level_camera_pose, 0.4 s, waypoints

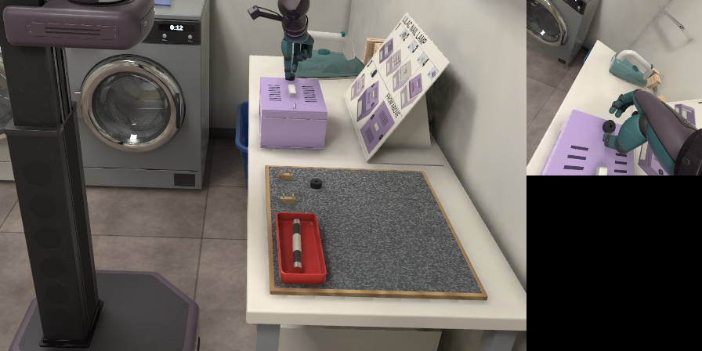R 100 550 1519, 1 100 -1, 21 1 98, 39, tips 15 20 124, 24 74 125, 6 74 125, -10 41 66, -22 40 60. Base. Camera 685, 3 50 86, 100 -5 0
R525638630501600499521501598039t500500500i500500500m500500500r500500500l500500500 B500500500

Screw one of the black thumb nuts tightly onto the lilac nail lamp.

R525638629500600500422500563039
